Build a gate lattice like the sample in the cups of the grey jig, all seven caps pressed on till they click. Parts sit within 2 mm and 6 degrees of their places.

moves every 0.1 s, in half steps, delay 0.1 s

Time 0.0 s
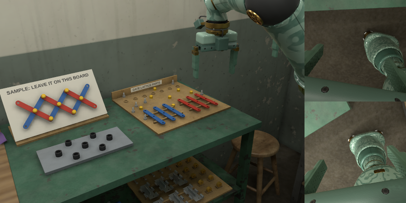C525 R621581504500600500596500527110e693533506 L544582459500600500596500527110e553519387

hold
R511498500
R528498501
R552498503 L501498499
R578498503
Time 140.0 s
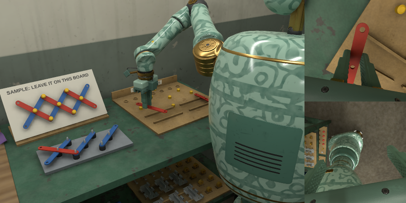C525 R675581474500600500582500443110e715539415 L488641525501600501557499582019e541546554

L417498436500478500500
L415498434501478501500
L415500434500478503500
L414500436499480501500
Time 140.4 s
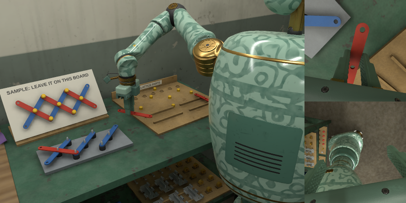C525 R675581474500600500582500443110e715539415 L470641512501600501542499591019e519551551

L414498436500484500500
L412498437500486500500
L415500437500488503500
L418500437500490503500
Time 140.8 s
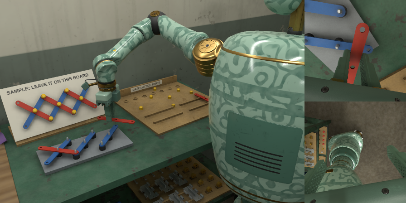C525 R675581474500600500582500443110e715539415 L452641498501600501530499595019e501557543

L418500437500492503500
L418500440
L426506446500498500500
L440514455
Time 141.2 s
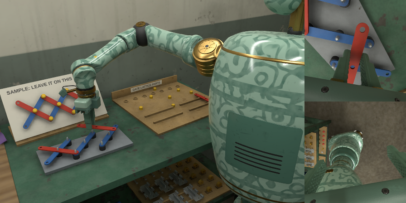C525 R675581474500600500582500443110e715539415 L435641485500600500525499597019e486566532

L464522474
L483526491
L496522501
L500514503
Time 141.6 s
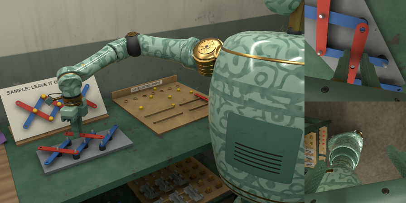C525 R675581474500600500582500443110e715539415 L427646479501600500524499597019e480572524

L501506501
hold
hold
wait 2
L499502499
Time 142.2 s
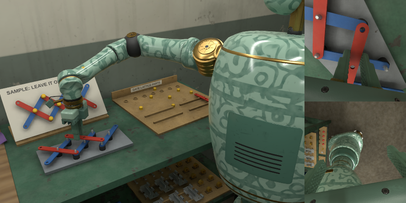C525 R675581474500600500582500443110e715539415 L427648479500600500524499597019e480573524

L497504500
L500506500
L500506500
L500506500
